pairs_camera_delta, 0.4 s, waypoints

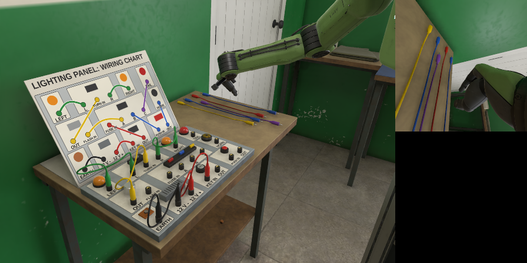R 140 -164 1239, 48 54 69, -44 -53 72, 11, tips 15 28 125, 15 65 125, 6 43 74, -10 40 66. Camera 1332, 1 -88 -47

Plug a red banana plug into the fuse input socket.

position x=+30 y=-15 z=-11 rotation rx=-3.0 ry=+25.2 rz=+5.8 grip=-1 thumb thumb_x=+0 thumb_y=+0 thumb_z=+0 index index_x=+0 index_y=+0 index_z=+0 middle middle_x=+0 middle_y=+0 middle_z=+0 ring ring_x=+0 ring_y=+0 ring_z=+0
